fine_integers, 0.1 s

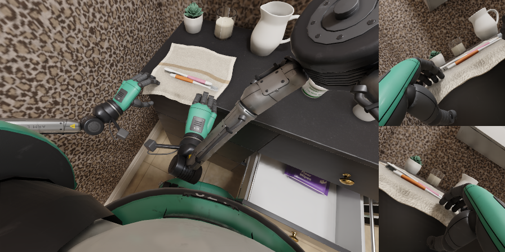R 396 67 839, 71 5 -70, 70 -11 70, 64, tips 15 7 125, 21 87 125, 4 85 125, -12 87 121, -27 89 109. L 430 244 836, 63 -34 -69, -67 20 -71, 64, tips 15 -7 124, 21 -87 125, 4 -87 125, -12 -87 121, -27 -89 109. Base. Head 14 55. Camera 131 18 1250, 43 14 -89, 24 -97 -4
39645,6729,83893,18624,17055,8297,6373,1493,723,12464,2104,8682,12543,438,8509,12545,-1209,8665,12146,-2722,8871,10934,43007,24364,83650,-14926,21353,-9932,6439,1487,-737,12449,2136,-8669,12524,399,-8683,12537,-1249,-8702,12118,-2745,-8936,10916,0,0,0,2434,9610

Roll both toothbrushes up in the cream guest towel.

39707,6745,83816,18641,17063,8281,6325,1516,764,12462,2098,8639,12544,460,8391,12553,-1203,8644,12145,-2728,8895,10939,43071,24429,83553,-15006,21360,-9870,6278,1498,-725,12449,2097,-8597,12526,401,-8294,12530,-1250,-8658,12095,-2745,-8859,10919,6,-1,2,2416,9588
